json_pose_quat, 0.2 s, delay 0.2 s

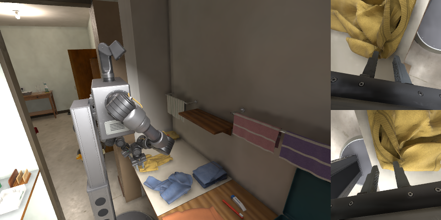R 181 90 42, 10 21 -97, 99 5 12, 32. L 168 230 48, 46 -2 -89, -88 -9 -46, 32. Base. Camera 0 -971 874, 34 88 -33, 92 -38 -5
{"right": {"position": [0.181, 0.090, 0.042], "rotation": [0.033, -0.680, -0.724, -0.112], "gripper": 0.032}, "left": {"position": [0.168, 0.230, 0.048], "rotation": [0.152, -0.715, 0.657, -0.183], "gripper": 0.032}, "base": [0.000, 0.000, 0.000]}

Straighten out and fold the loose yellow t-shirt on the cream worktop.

{"right": {"position": [0.203, 0.080, 0.076], "rotation": [0.031, -0.679, -0.729, -0.083], "gripper": 0.035}, "left": {"position": [0.190, 0.245, 0.086], "rotation": [0.136, -0.718, 0.670, -0.131], "gripper": 0.035}}
